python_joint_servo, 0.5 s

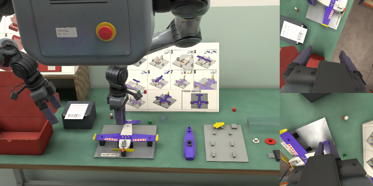R joints 51 5 -99 70 -63 -31 70, 357 14 851, -1 1 -100, 98 -18 -1, 23. L joints -28 50 -8 131 -70 -36 30, 207 224 983, 6 -34 -94, -99 -17 0, 94. Torso joints 627. Base. Camera -936 -234 1737, 86 11 -50, 9 -99 -5
right.servo_j([0.893, 0.092, -1.731, 1.217, -1.097, -0.541, 1.225])
right.gripper.move(0.023)
left.servo_j([-0.481, 0.868, -0.135, 2.294, -1.228, -0.633, 0.531])
left.gripper.move(0.094)
torso.move(0.627)
base.move(0.000, 0.000, 0.000)

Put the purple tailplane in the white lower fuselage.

right.servo_j([0.891, 0.088, -1.733, 1.208, -1.091, -0.540, 1.219])
right.gripper.move(0.036)
